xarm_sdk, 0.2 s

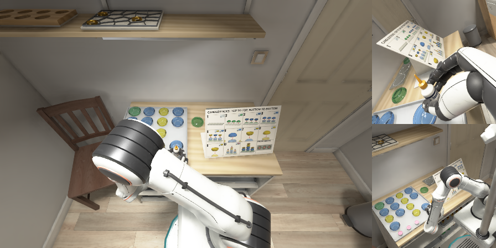R 415 209 107, 91 -18 -38, -21 -98 -3, 28, tips 22 40 177, 34 89 178, 9 90 178, -14 60 84, -31 58 76. Base. Head 0 50. Camera 17 159 828, 64 0 -77, 0 -100 0
arm.set_servo_cartesian([414.6, 209.1, 107.4, -176.2, -67.6, -15.4])
arm.set_gripper_position(173)
arm.move_thumb(21.9, 40.3, 177.2)
arm.move_index(33.8, 89.2, 178.0)
arm.move_middle(9.1, 89.5, 178.0)
arm.move_ring(-14.0, 59.6, 83.8)
arm.move_little(-30.9, 58.1, 75.8)
base.move(0.0, 0.0, 0.0)
head.move(-0.1, 50.5)

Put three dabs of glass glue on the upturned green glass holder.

arm.set_servo_cartesian([406.6, 217.3, 88.7, -182.0, -67.0, -8.6])
arm.set_gripper_position(79)
arm.move_thumb(22.0, 47.4, 175.8)
arm.move_index(32.9, 86.9, 177.8)
arm.move_middle(8.5, 85.2, 176.0)
arm.move_ring(-14.1, 59.5, 83.8)
arm.move_little(-30.5, 58.1, 75.9)
base.move(0.1, -0.1, 0.0)
